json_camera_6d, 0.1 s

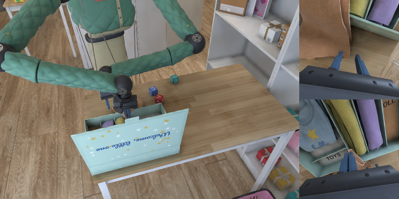R -109 78 1174, 4 68 73, -100 7 -2, 3. L -207 35 1322, 6 78 62, -95 24 -22, 38. Base. Camera 962, -4 -73 -68
{"right": {"position": [-0.109, 0.078, 1.174], "rotation": [0.066, 0.730, -0.680, -0.997, 0.073, -0.018], "gripper": 0.003}, "left": {"position": [-0.207, 0.035, 1.322], "rotation": [0.320, 0.575, -0.753, -0.945, 0.244, -0.216], "gripper": 0.038}, "base": [0.000, 0.000, 0.000]}

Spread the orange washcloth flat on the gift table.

{"right": {"position": [-0.109, 0.078, 1.174], "rotation": [0.068, 0.730, -0.681, -0.997, 0.074, -0.019], "gripper": 0.001}, "left": {"position": [-0.205, 0.034, 1.322], "rotation": [0.197, 0.618, -0.761, -0.980, 0.147, -0.134], "gripper": 0.039}, "base": [0.000, 0.000, 0.000]}
